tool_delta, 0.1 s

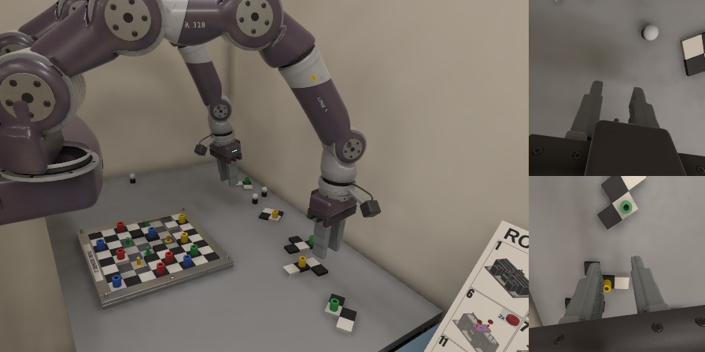R 155 417 641, 0 100 1, -72 0 -69, 34. L -75 445 1024, 14 98 11, 64 0 -77, 34. Base. Camera 533, 3 39 92, 100 -7 0

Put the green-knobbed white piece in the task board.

R500500500500500500500 L538475505499504509500 B500500500
